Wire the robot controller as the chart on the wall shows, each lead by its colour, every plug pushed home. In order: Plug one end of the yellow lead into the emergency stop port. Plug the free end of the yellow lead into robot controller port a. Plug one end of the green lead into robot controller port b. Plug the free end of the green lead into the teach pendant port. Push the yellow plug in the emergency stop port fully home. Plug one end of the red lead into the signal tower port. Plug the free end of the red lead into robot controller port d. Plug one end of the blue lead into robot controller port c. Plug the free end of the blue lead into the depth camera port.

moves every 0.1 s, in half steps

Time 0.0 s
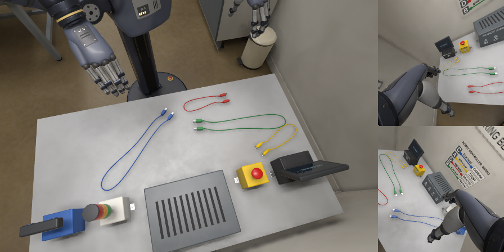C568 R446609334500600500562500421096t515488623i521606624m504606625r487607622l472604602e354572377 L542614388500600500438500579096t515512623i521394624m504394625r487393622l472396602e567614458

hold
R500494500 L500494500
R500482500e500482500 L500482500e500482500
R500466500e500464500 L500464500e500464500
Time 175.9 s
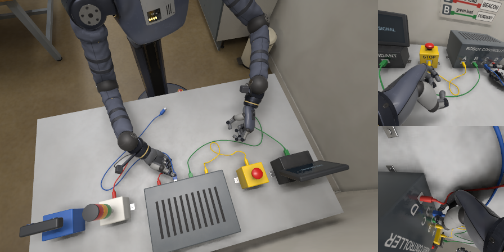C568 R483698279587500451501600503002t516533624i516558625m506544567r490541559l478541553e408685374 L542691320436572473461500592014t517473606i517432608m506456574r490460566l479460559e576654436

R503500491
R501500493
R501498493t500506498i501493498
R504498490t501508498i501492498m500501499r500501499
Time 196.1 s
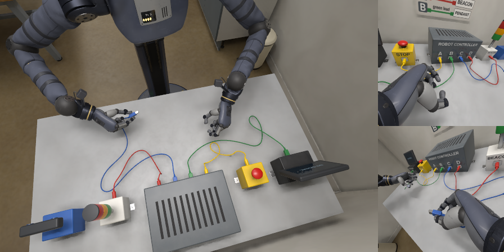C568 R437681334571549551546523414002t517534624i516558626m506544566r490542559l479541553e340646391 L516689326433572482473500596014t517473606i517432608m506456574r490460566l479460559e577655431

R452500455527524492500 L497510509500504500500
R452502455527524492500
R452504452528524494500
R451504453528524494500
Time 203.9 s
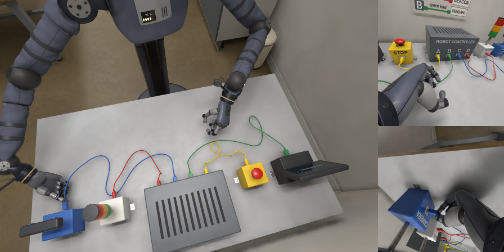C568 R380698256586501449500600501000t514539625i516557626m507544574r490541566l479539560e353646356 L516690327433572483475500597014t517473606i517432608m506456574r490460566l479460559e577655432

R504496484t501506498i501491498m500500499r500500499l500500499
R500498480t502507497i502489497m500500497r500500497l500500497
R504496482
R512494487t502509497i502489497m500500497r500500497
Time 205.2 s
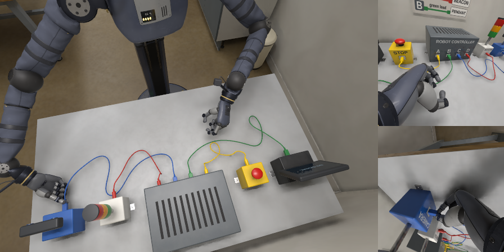C568 R380698254586501449499600501000t514539624i516556626m507544564r490541557l478541552e355646354 L515690328433572483475500597014t517473606i517432608m506456574r490460566l479460559e577655432

R505496491t502508496i502491496m500500502r500500501l501499501
R503496497499500499500t501496499i500502499m500498504r500500504l501498503
Rt501488500i499511500m500500506r500497505l501498506
R500496497t501487500i499512500m500500504r500499507l500499505
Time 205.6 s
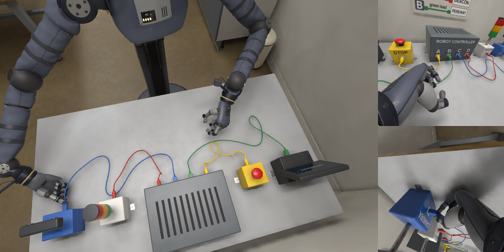C568 R381698254586501450500600501000t515536624i516558625m507543568r490541561l479539555e355646354 L516690327433572483475500597014t517473606i517432608m506456574r490460566l479460559e577655432

R485496507t501489500i499512500m500500503
R467496523499500501500t500496500i499505500m499500502l500500502
R456484535499498504500i500501500m499500502 L497498500
R452468542499494510500i500498500m500500502
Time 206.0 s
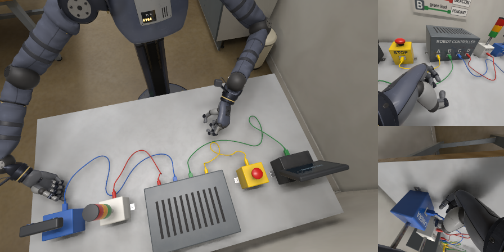C568 R375697258586501450499600500016t515526624i515569625m506543571r490540565l479539559e350644358 L516690327433572483475500597014t517473606i517432608m506456574r490460566l479460559e577655432

R456448549498488517500i500498500m500500502
R465434552496484524500m500500502 L501500501
R480434547496482524500 L503500503
R491442538498482523500m500501501e464420524
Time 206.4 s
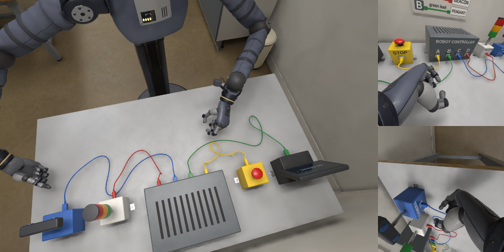C568 R367685269590514458483599497014t515526624i515568625m506543573r490540566l479539559e338627366 L515690327433572483475500597014t517473606i517432608m506456574r490460566l479460559e577655432

R497450535499482521500e477456527
R498450537498482523500e483488539
R495456534498484520500m500500501e488502538
R495474520499492513500
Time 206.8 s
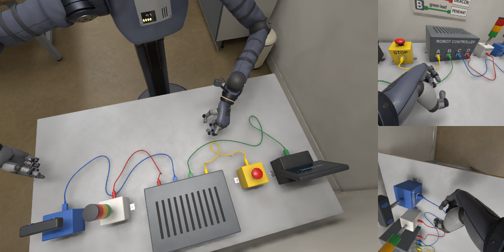C568 R367675277591528469468594493015t515526624i515568625m506544574r490540566l479539559e334622373 L516690327433572483475500597014t517473606i517432608m506456574r490460566l479460559e577655432

R497492506 L500500500
hold
hold
hold
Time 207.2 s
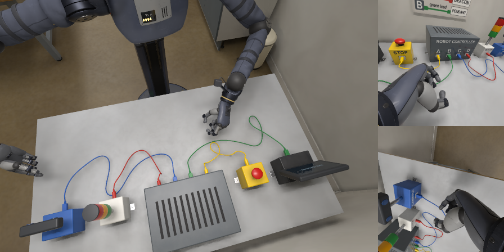C568 R366674277590530470466594492015t515526624i515568625m506543574r490540566l479539559e334622374 L516690327433572483475500597014t517473606i517432608m506456574r490460566l479460559e577655432

hold
hold
hold
hold
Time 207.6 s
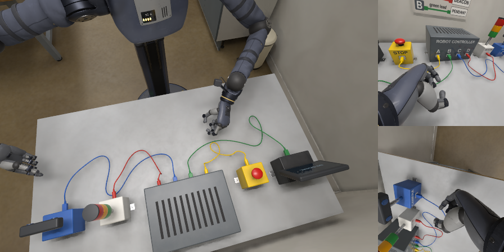C568 R366674277590530470466594492015t515526624i515568625m506543574r490540566l479539559e334622374 L516690327433572483475500597014t517473606i517432608m506456574r490460566l479460559e577655432

hold
hold
hold
hold
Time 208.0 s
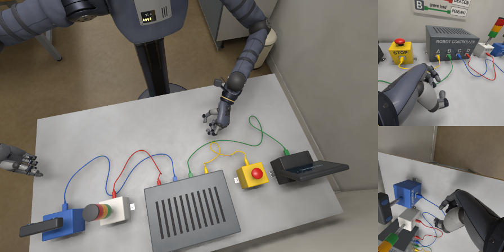C568 R366674277590530470466594492015t515526624i515568625m506543574r490540566l479539559e334622374 L516690327433572483475500597014t517473606i517432608m506456574r490460566l479460559e577655432

hold
hold
hold
hold
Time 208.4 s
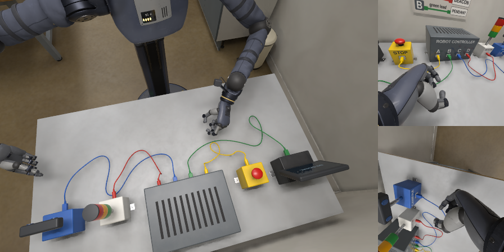C568 R366674277590530470466594492015t515526624i515568625m506543574r490540566l479539559e334622374 L516690327433572483475500597014t517473606i517432608m506456574r490460566l479460559e577655432

done
